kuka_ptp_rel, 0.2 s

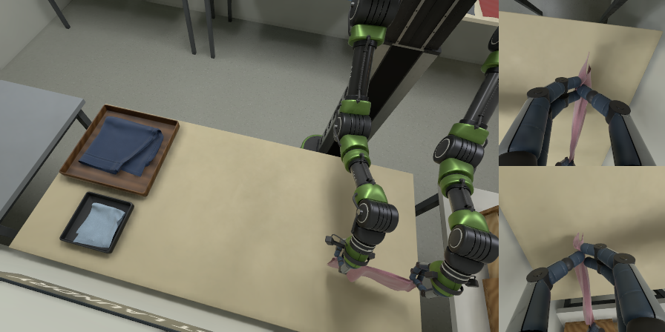R joints -10 46 66 -8 -72 -168, 772 -114 177, 0 -1 -100, -100 4 0, 0, tips 0 -5 141, 12 6 145, -12 9 143. L joints -10 46 64 -8 -71 -169, 777 121 176, 0 -1 -100, 100 3 0, 0, tips 0 1 144, 12 -9 146, -12 -8 145. Torso joints 607. Base. Camera 977 -382 1016, -46 -10 -88, -27 96 3

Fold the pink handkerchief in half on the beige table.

R: PTP_REL {A1 0.39, A2 -0.20, A3 0.34, A4 0.43, A5 -0.04, A6 -0.31}
R: GRIP(0.1)
L: PTP_REL {A1 -0.40, A2 0.10, A3 -0.08, A4 -0.44, A5 -0.08, A6 0.31}
L: GRIP(0.3)
SET_base({forward -2.0, left -30.5, turn_left -1.56})
